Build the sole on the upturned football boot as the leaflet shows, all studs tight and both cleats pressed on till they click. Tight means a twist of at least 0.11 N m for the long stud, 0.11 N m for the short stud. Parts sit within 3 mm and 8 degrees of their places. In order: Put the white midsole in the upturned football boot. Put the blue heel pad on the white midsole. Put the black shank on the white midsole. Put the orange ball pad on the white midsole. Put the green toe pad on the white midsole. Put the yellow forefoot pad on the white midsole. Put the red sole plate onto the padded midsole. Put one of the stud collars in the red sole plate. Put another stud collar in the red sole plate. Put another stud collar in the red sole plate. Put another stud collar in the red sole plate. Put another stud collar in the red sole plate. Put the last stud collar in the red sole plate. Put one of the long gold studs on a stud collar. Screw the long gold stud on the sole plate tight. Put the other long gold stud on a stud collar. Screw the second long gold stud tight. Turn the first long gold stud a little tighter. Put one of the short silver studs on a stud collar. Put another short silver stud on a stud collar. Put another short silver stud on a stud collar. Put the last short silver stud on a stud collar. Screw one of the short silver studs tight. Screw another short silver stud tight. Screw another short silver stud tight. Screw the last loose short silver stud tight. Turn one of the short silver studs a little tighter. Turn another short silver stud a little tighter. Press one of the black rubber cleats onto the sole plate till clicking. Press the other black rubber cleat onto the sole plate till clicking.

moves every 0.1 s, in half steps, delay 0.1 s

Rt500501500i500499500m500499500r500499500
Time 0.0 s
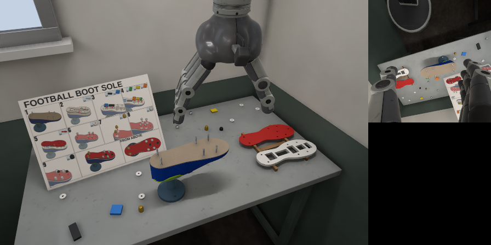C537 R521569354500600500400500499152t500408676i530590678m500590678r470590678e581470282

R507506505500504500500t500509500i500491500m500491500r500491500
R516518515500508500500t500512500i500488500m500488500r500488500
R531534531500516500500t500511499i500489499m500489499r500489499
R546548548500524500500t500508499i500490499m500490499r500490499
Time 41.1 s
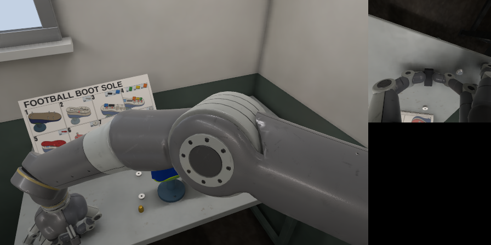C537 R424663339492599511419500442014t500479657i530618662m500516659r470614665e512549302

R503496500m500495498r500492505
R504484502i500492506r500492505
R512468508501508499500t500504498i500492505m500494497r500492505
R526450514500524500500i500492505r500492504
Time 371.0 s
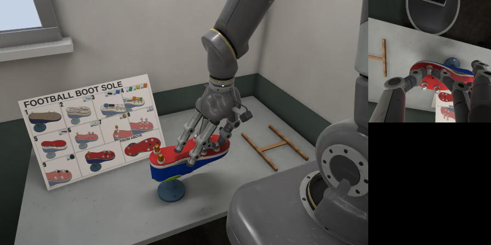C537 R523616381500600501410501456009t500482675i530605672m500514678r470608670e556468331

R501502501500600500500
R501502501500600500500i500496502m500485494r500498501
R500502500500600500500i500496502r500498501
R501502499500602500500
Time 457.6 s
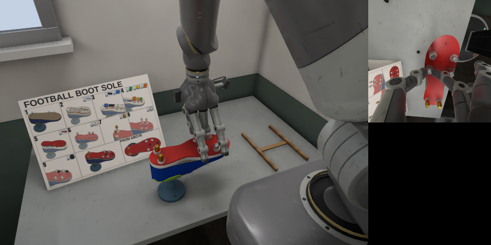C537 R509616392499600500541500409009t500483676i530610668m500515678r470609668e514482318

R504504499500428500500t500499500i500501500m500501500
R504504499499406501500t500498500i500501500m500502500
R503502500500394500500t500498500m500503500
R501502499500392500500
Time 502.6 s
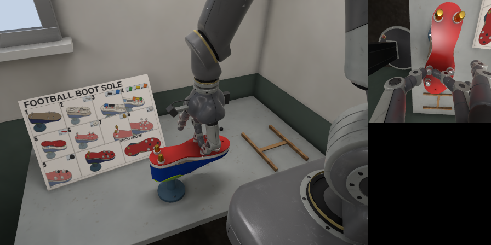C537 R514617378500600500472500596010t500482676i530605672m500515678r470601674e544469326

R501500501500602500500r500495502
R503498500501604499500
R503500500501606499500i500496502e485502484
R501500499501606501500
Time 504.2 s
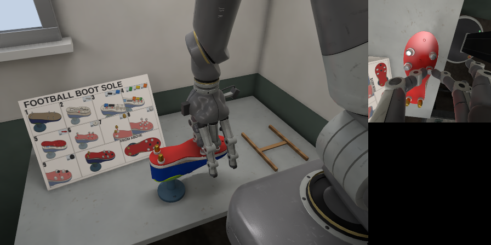C537 R514616378500600500545500411009t500482676i530594676m500515677r470595676e525474313

hold
R499500499500478500500t500506498m500492497
R501500499500454500500t500501500m500499500
R501502499500428500500t500499500m500501500
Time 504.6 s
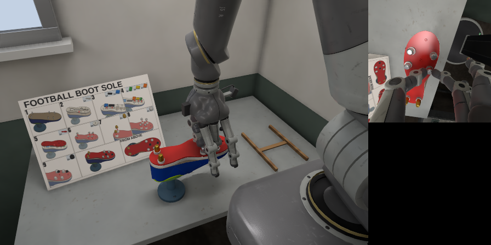C537 R514616378500600500550500413009t500482676i530594676m500515677r470595676e526474313

R500502500500404500500t500498500m500502500
R500500500500394500500
R500500500500394500500
R500500500500394500500t500499500i500502499r500502499
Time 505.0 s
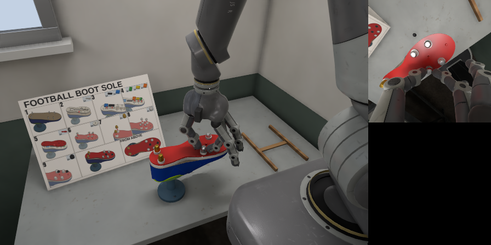C537 R514617378500600500593500463014t500480676i530594676m500517678r470595676e533472318

R501500501500394500500
R500500503500394500500
R499500501500394500500
R500500500500396500500
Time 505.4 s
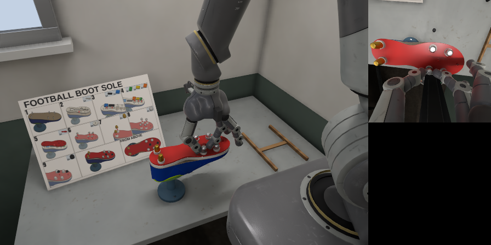C537 R514617379500600500586500552016t500479676i530596675m500518678r470596675e538470322

R500500500500396500500
R499500501500394500500
R499500501500394500500
R500498500500398500500
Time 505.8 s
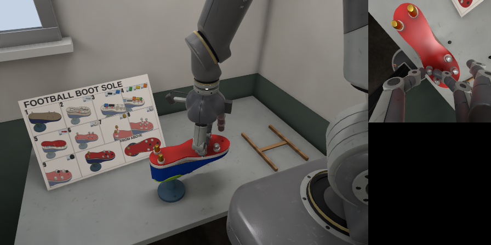C537 R514617378500600501531499595016t500479676i530596675m500518678r470596675e542469325

R500498500500400500500
R500500500499398499500i500502499r500502499
R500500500499398499500i500511495r500511495
R500500500500400500500i500516491m500501500r500515492e506500503
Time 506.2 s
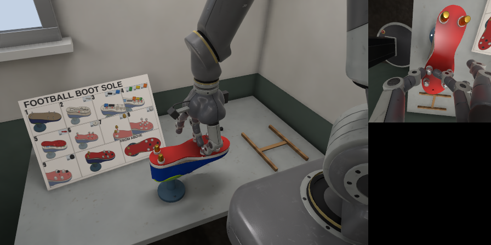C537 R514617378500600500446500584016t500479676i530597675m500518678r470597675e545469327

R501500499499402501500i500513493r500513492
R500500500500430500500i500508495
R499500501500472500500i500508495r500508495
Ri500509494r500509494
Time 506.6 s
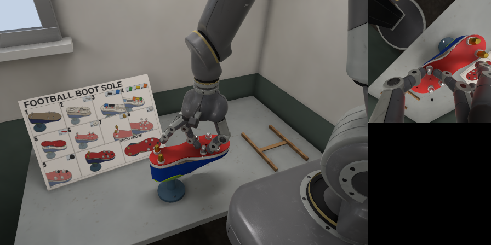C537 R514617378500600500408500539017t500479676i530612667m500518678r470612667e546469328

Ri500507495
Rt500503499i500508494m500499500r500507494
Rt500507499m500496500
Rt500502499
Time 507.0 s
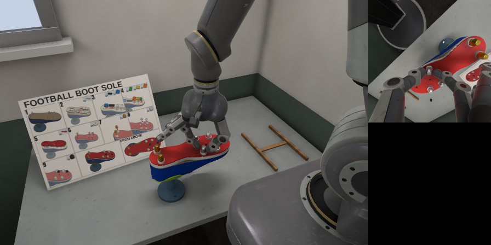C537 R514617378500600500408500539017t500479676i530621660m500518678r470621661e546469328

Rm500496500
Rt500503499m500498499
R500500500t500507498i500499501m500493497r500498501
Rt500511496i500495504m500489495r500494505
Rt500511496i500491507m500487495r500493506
Ri500492507r500492506
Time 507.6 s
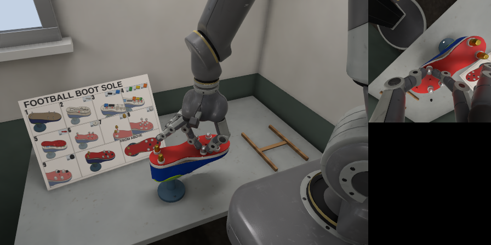C537 R514617378500600500408500539011t500481676i530620661m500515677r470621660e546469328

Ri500492506r500492506
R500500500500504500500i500492505r500492506
R500500500500514500500i500492505r500492505
R500500500500528500500i500492505r500492505
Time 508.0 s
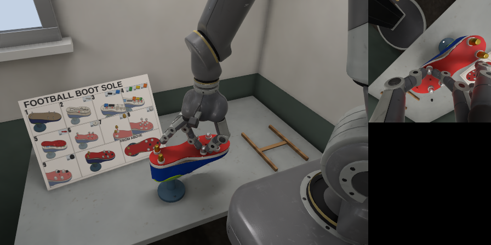C537 R514617378500600500408500540010t500482676i530611668m500515677r470613667e546469328

R500500500500554500500i500492505r500492505
R499500501500582500500i500492504r500492504
R500500500500598500500
R501500501500602500500i500496502r500496502
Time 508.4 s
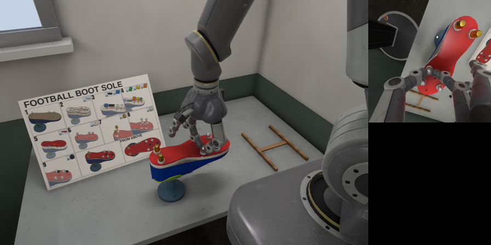C537 R514617378500600500439500579010t500482676i530600674m500515677r470601674e545469327

R501500501500602500500i500495502r500495502
R500502500500602500500
R501502499500602500500e482502486
R501500499500604500500
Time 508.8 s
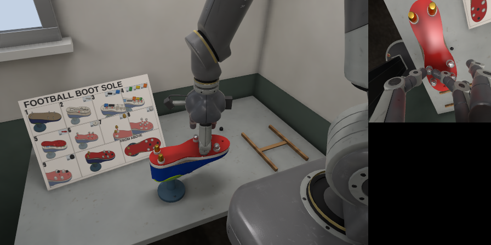C537 R514617379500600500513500599010t500482676i530595676m500515677r470596676e543469326

R501500499500606500500
R501500499500606500500
R501502499500606500500
R500502497500606500500
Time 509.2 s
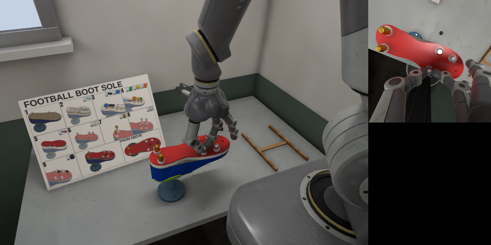C537 R514617379500600500581500559010t500482676i530594676m500515677r470595676e540470323

R500500497500606500500
R500500497500606500500
R500502497500606500500e466510477
R500502497499606499500t500505498i500503499m500493497r500502499
